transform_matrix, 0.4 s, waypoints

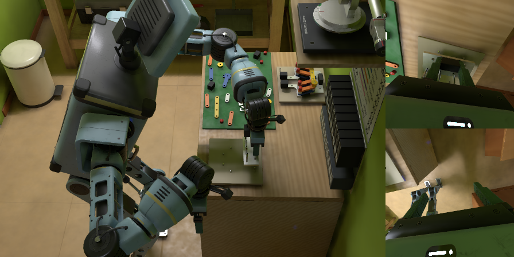R 329 -384 220, 0 0 -100, 0 -100 0, 110. L 509 -28 85, 0 0 -100, 3 -100 0, 40. Base. Camera 417 -1182 1563, -7 64 -76, 100 5 -5
right matrix: 1.000 0.000 0.000 0.329 0.000 -1.000 0.000 -0.384 0.000 0.000 -1.000 0.220; gripper: 0.110
left matrix: 1.000 0.028 -0.005 0.509 0.028 -1.000 0.000 -0.028 -0.005 0.000 -1.000 0.085; gripper: 0.040
base: 0.000 0.000 0.000

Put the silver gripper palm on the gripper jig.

right matrix: 1.000 0.000 0.000 0.329 0.000 -1.000 0.000 -0.383 0.000 0.000 -1.000 0.221
left matrix: 1.000 0.008 -0.001 0.510 0.008 -1.000 -0.003 -0.034 -0.001 0.003 -1.000 0.058; gripper: 0.030
